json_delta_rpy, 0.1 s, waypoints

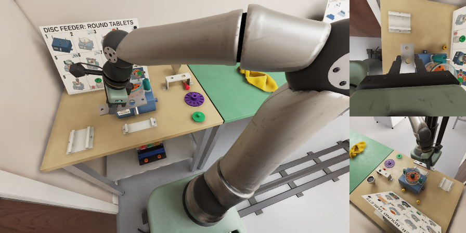R 372 248 139, 18 42 -89, 97 8 23, 36. Base. Camera 5 128 485, 59 -18 -79, -29 -96 0

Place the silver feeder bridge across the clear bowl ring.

{"arm": {"position": {"x": 90.3, "y": -24.3, "z": 61.4}, "rotation": {"roll": -0.6, "pitch": 12.2, "yaw": -3.2}, "grip": 0.00}, "base": {"forward": 0.0, "left": 0.3, "turn_left": 0.0}}
